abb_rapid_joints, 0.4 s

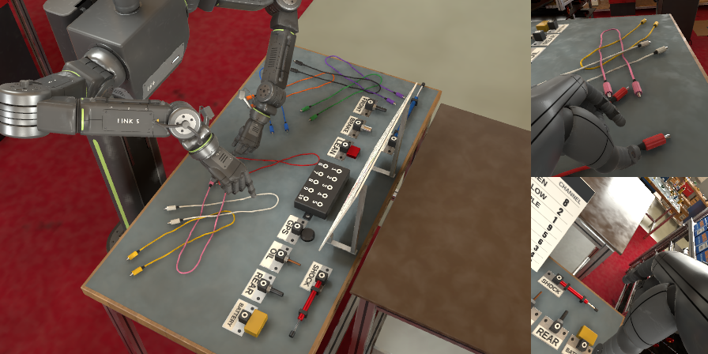R joints -22 126 25 120 88 -48 56, 498 -275 377, 0 0 -100, 100 0 0, 61, tips 13 -11 103, 13 89 104, 5 37 63, -9 34 56, -18 32 50. L joints 65 50 -115 112 112 -23 -26, 278 66 47, -53 -23 -82, -40 92 0, 14, tips 13 -21 104, 13 -58 105, 5 -37 62, -8 -34 55, -18 -33 50. Torso joints 753. Base. Camera 948 -920 1381, -31 54 -78, 89 46 -3
T_ROB_R: MoveAbsJ [-21.7,126.4,24.8,119.7,87.8,-47.6,56.3], vmax, fine, tool0;
T_ROB_R: g_MoveTo 60.8;
T_ROB_R: Set_thumb [12.7,-10.6,103.2];
T_ROB_R: Set_index [13.0,88.8,103.9];
T_ROB_R: Set_middle [4.8,36.8,62.6];
T_ROB_R: Set_ring [-8.6,33.9,55.6];
T_ROB_R: Set_little [-18.1,32.4,49.8];
T_ROB_L: MoveAbsJ [64.5,49.7,-114.7,112.0,112.4,-23.4,-25.9], vmax, fine, tool0;
T_ROB_L: g_MoveTo 13.8;
T_ROB_L: Set_thumb [12.7,-21.1,104.3];
T_ROB_L: Set_index [12.8,-58.3,104.8];
T_ROB_L: Set_middle [4.9,-36.7,62.0];
T_ROB_L: Set_ring [-8.3,-33.7,55.2];
T_ROB_L: Set_little [-18.0,-32.9,49.9];
Set_torso [752.9];
Set_base [0.0,0.0,0.0];

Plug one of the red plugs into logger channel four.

T_ROB_R: g_MoveTo 60.7;
T_ROB_R: Set_thumb [12.5,-10.3,103.3];
T_ROB_R: Set_index [13.8,89.0,104.3];
T_ROB_R: Set_middle [4.7,36.2,63.0];
T_ROB_R: Set_ring [-8.7,33.9,56.0];
T_ROB_R: Set_little [-17.9,32.4,49.7];
T_ROB_L: MoveAbsJ [63.2,49.3,-114.3,111.2,112.9,-23.0,-26.5], vmax, fine, tool0;
T_ROB_L: g_MoveTo 0.0;
T_ROB_L: Set_thumb [13.1,-24.3,103.9];
T_ROB_L: Set_index [13.3,-55.9,104.7];
T_ROB_L: Set_middle [4.6,-36.6,61.9];
T_ROB_L: Set_ring [-8.3,-33.7,56.2];
T_ROB_L: Set_little [-17.0,-32.9,49.9];
Set_base [-0.1,0.0,0.0];
